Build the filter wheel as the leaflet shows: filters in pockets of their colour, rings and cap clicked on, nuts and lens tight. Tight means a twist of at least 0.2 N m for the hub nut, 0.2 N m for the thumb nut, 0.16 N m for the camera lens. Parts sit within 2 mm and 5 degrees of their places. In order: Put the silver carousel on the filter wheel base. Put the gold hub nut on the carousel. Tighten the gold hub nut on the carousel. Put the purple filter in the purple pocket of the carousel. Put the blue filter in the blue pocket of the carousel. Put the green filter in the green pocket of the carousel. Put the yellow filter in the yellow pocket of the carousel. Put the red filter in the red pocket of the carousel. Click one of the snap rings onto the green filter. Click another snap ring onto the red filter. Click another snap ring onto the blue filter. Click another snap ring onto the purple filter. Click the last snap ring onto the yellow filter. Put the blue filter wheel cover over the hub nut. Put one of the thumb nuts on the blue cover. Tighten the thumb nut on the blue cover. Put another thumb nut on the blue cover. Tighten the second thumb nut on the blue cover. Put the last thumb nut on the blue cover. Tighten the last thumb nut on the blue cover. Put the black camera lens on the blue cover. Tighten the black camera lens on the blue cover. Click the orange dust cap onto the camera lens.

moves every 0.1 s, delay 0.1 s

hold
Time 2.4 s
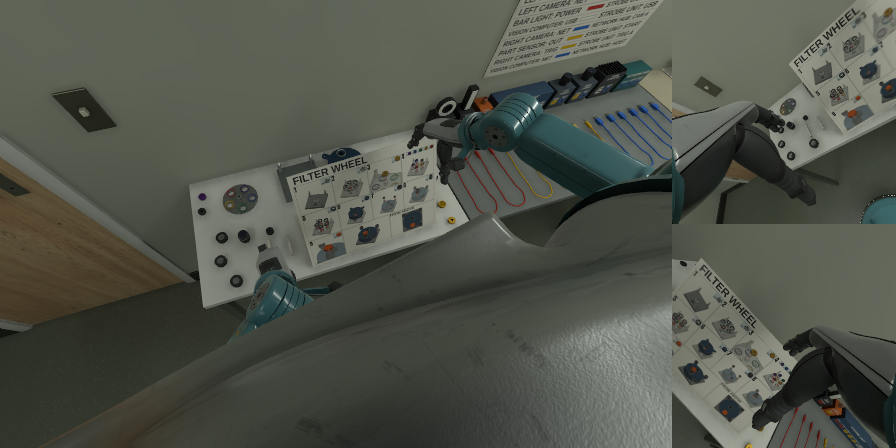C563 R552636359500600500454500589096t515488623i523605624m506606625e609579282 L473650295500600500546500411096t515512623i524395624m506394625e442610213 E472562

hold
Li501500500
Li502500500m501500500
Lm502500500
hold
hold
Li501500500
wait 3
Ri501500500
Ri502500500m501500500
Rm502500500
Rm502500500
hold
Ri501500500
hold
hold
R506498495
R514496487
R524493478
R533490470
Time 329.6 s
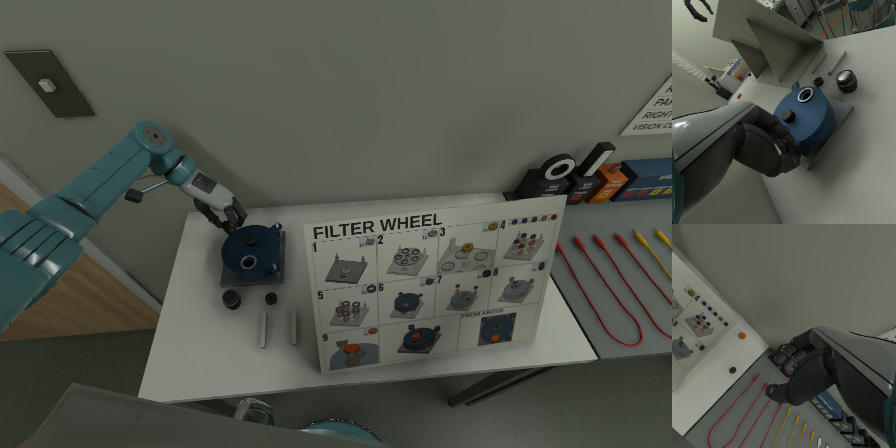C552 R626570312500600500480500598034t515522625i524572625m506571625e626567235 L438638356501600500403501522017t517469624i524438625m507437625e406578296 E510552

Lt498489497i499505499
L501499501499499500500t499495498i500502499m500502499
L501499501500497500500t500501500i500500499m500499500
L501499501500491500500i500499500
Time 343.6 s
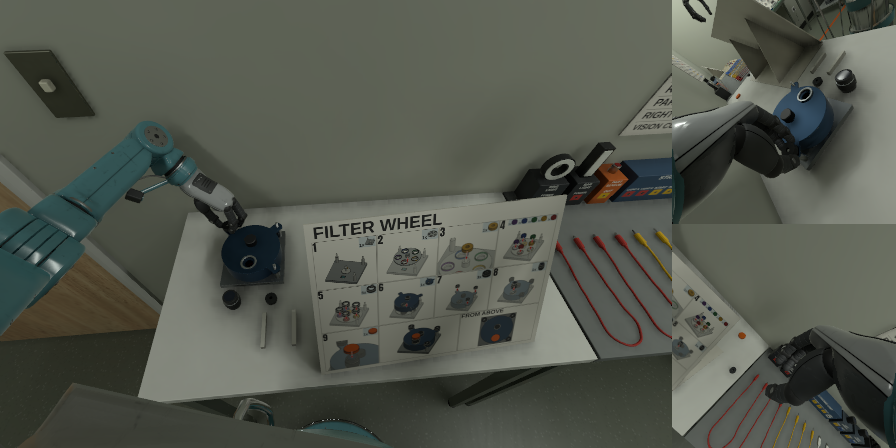C552 R626570312500600500480500598034t515522625i524572625m506571625e626567235 L438638356500600500403500522017t516469624i525438626m506437625e407578297 E510552

Lt500489497
L500500501500499500500t500495499i499504499m500503499
L500500501500497500500t500501500i500499500m500499500
L500499500500491500500
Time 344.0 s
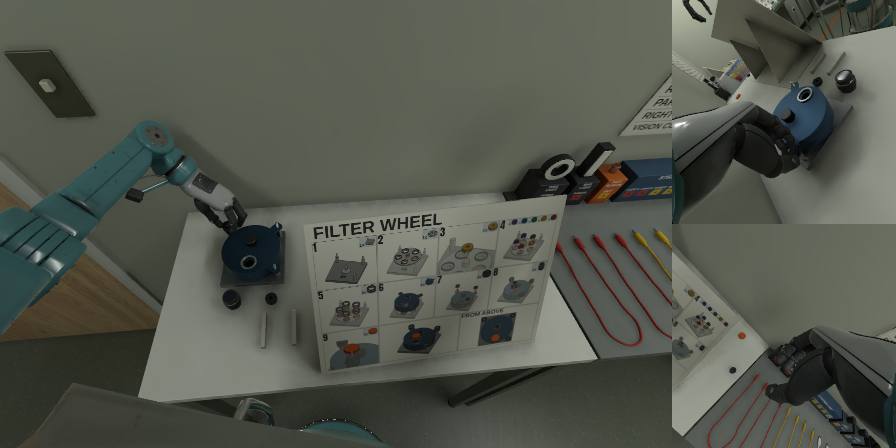C552 R626570312500600500479500598034t515522625i524572625m506571625e626567235 L438638356501600500402501522018t516470624i525438626m506437625e407578297 E510552

L500500500500484501500t500501500i500498500m500498500
L499501500500471501500t500502500i500498500m500498500
L499501500500456500500t500503500i500496500m500496500
L499500499500448500500m500497500e465506460
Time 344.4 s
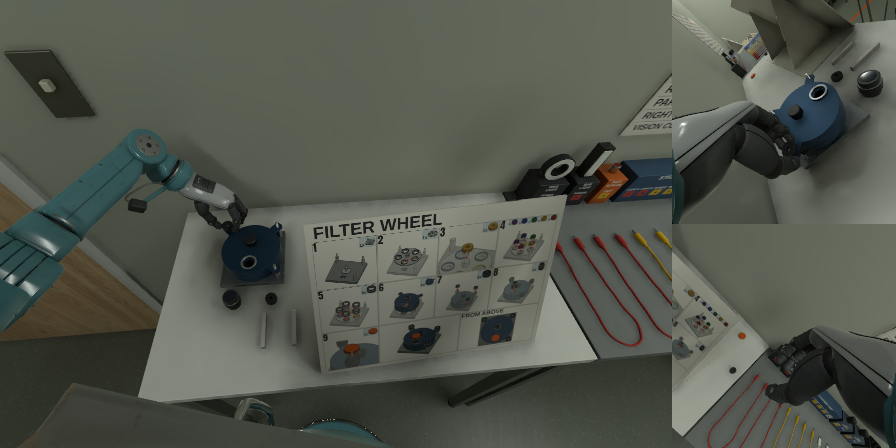C552 R626570312500600500479500598034t515522625i524572625m506571625e626567235 L438638356499600500401499488022t516472624i525435626m506435626e401580291 E510552

L501500499501447500500t500501500i500497500e475509462
L502500499501449499500e490517466
L501500500501450499500i499499500
L500500500500450500500i499500499
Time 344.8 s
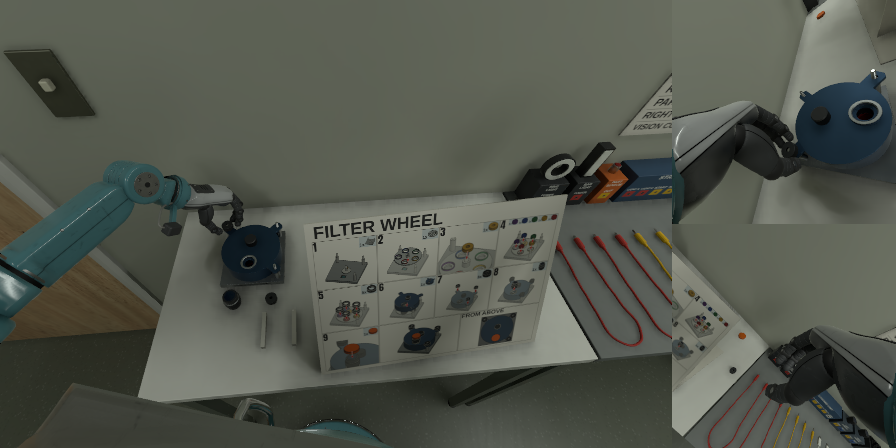C552 R626570312500600500479500598034t515522625i524572625m506571625e626567235 L438638356500600499436499423027t515474624i525431626m506432626e391585275 E510552

L500500500501448500500e524528485
L501500500501446500500
L500500500500444501500
L500501500500444501500t500501500
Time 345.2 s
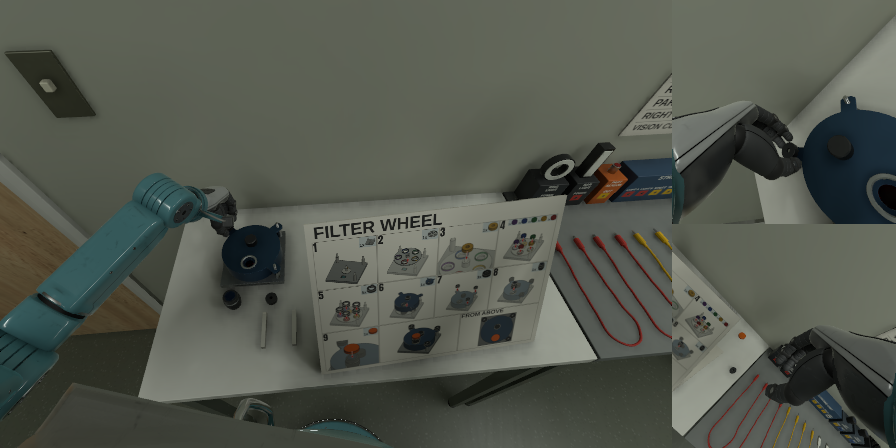C552 R627570312500600500480500598034t515522625i524572625m506571625e626567235 L438638356501600500508500400027t515474624i524432625m506432626e400596269 E510552

L500501500500444501500
L501501500499444501500
L502500500499445501500e554500528
L502500500499452502500
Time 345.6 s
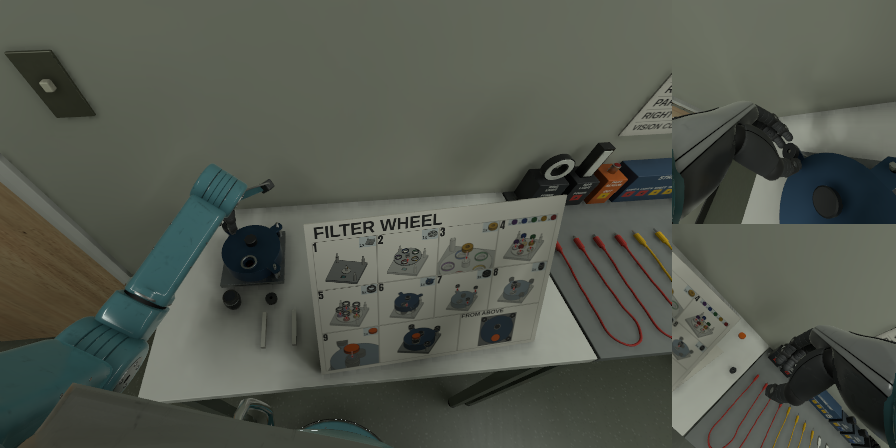C552 R626570312500600500480500598034t515522625i524572625m506571625e626567235 L438638356502600501579499438028t515475624i524432625m506432626e423604274 E510552

L502500499499472502500
L502500499499490501500
hold
hold
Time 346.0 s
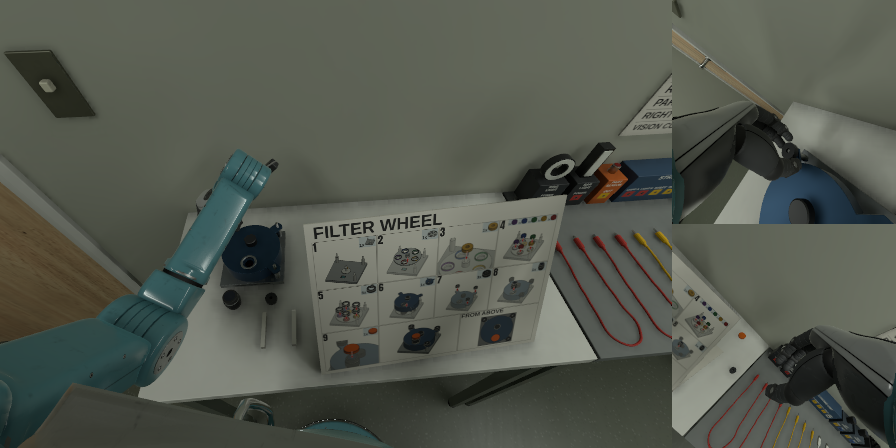C552 R627570312500600500479500598034t515522625i524572625m506571625e626567235 L438638356500600501595500469028t515475624i524432625m506432626e435602281 E510552

L500501500499505500500t500496500i500503500m500504500
L500501499500510500500t500491500i500509500m500505500
L500500499500517500500t500490500i500510500m500505500
L499500500500524500500t500501500i500505500m500506500
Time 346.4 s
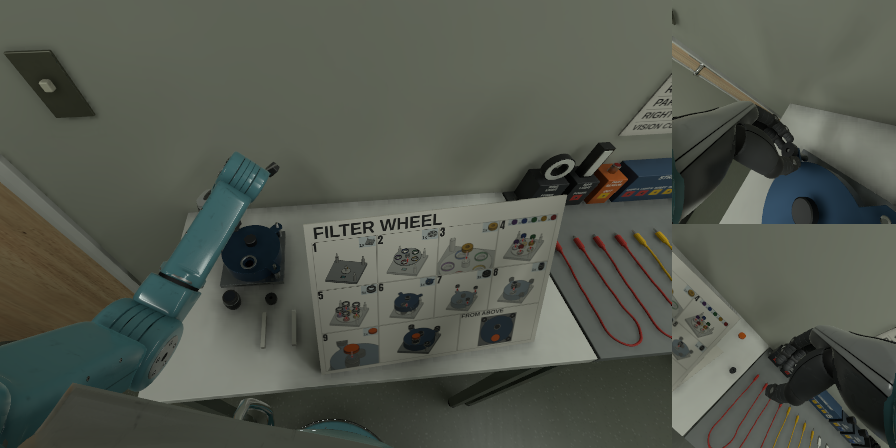C552 R627570312500600500479500598034t515522625i524572625m506571625e626567235 L438638356500600500592500460020t516471625i524436625m506435626e433603280 E510552

L499501500500537500500t500498499i499500499m500502499e463503482
L499501500500548500500t500492497i499501499m500503498
L500500499499553499500t500486496i499503499m500503498
L500500500499554499500
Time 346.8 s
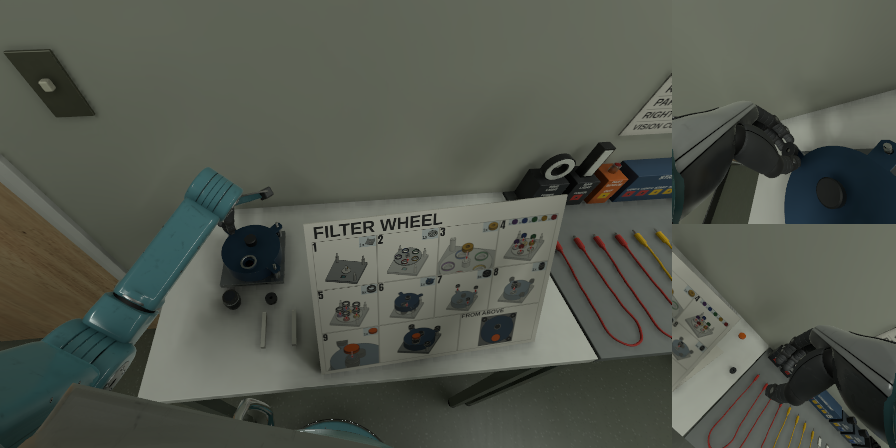C552 R626570312500600500479500598034t515522625i524572625m506571625e626567235 L438638356499600500554500416018t516470624i524437625m506438625e419604273 E510552

L500500500500554499500i499506498m500505498e448476491
L499500500500554499500
L499500500500553499500
L500500500500551498500
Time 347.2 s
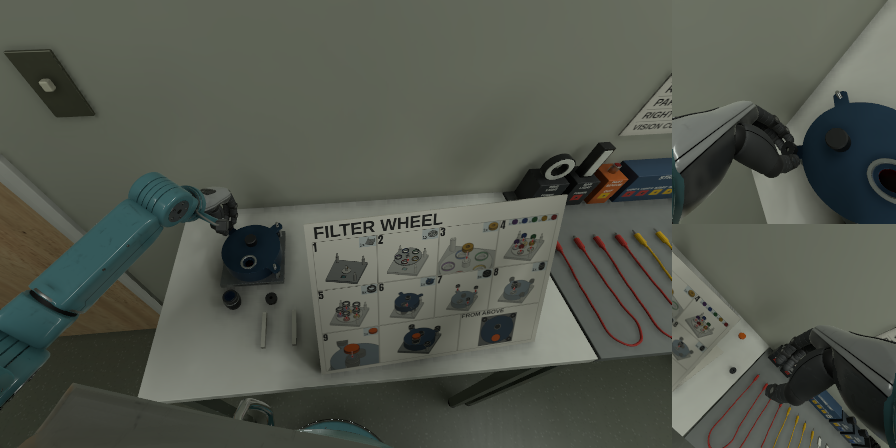C552 R627570312500600500479500598034t515522625i524572625m506571625e626567235 L438638356499600500477499403017t516469624i524437625m506437625e398595269 E510552

L500499500500549498500
L499500501499547499500
L499500501499548500500
L499499500500552500500
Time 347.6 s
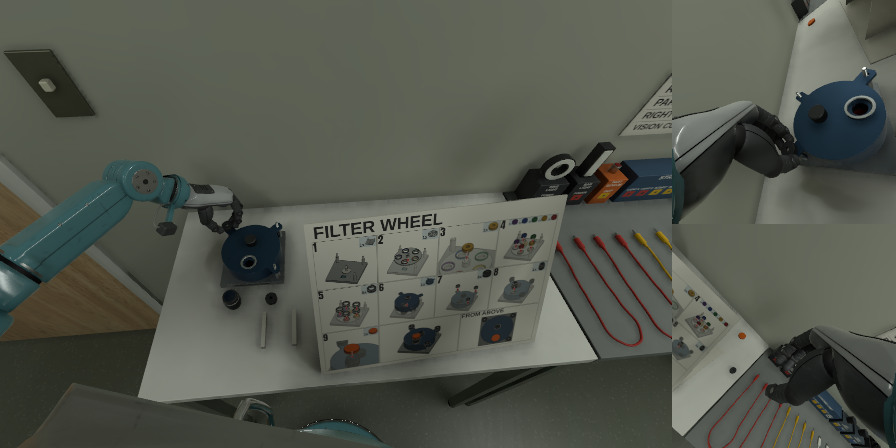C552 R626570312500600500479500598034t515522625i524572625m506571625e626567235 L438638356499600499419499441017t516469624i524437625m506437625e391584277 E510552

L500500500500554499500
L500500501500554499500
L500499500500540500500
L500498500500519500500
